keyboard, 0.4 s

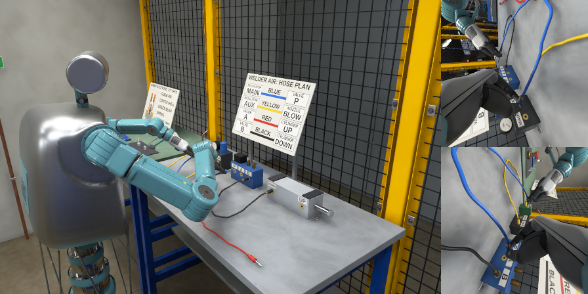R -4 588 1346, 63 70 32, -45 0 89, 1, tips 14 36 124, 17 58 125, 7 45 63. L -147 591 1546, 52 71 48, -67 0 74, 1, tips 14 -36 124, 16 -58 125, 7 -45 63. Base. Camera 1534, -1 34 94, 100 2 0

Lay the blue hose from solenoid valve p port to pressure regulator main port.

R> a4 f20 w61 q7 x1 thumb 1 1 0 L> d23 f21 w23 e6 x1 thumb 0 2 1 index 0 -2 1 middle 0 0 -1
